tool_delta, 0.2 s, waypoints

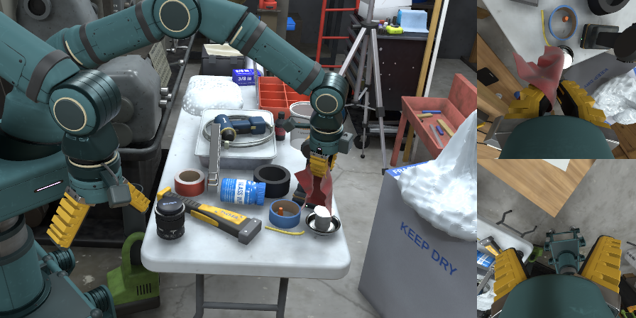R -181 447 554, 0 100 0, -72 0 -70, 87. L 217 562 930, 9 99 15, 51 -17 84, 0. Camera 772, 2 51 86, 100 -4 0

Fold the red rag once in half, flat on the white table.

R500500500 L500500500500500500499
